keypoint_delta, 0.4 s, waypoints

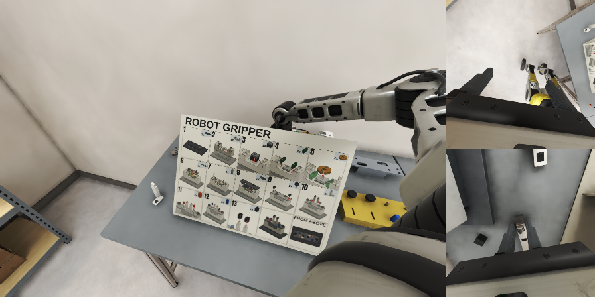R 189 483 477, 0 100 0, -3 0 -100, 22. L -391 145 -20, 0 100 0, 85 0 52, 110. Base. Head -31 41. Camera 508, 0 66 75, 100 0 0

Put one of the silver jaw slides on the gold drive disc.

R500492500499500478501500522 B500500500
